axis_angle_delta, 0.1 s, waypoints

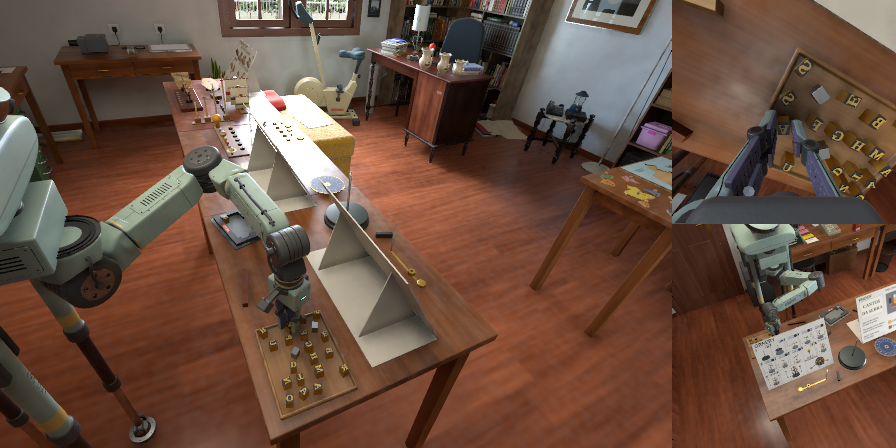R 622 -169 37, 0 -1 -100, 44 -90 1, 19. Base. Camera 457 -680 746, 37 71 -60, 90 -42 6

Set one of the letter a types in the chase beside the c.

position: 0.1 0.0 0.1; rotation: 0.96 0.26 0.01 0.7; gripper: 1.1
base: 0.0 0.0 0.0
